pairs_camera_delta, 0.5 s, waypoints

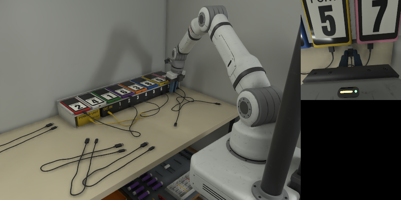R 129 -59 1457, -12 83 54, 74 -29 61, 15. Base. Camera 600, 0 -90 -43

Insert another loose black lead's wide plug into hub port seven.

position x=+0 y=-1 z=+1 rotation rx=-0.1 ry=+0.0 rz=+0.5 grip=-15
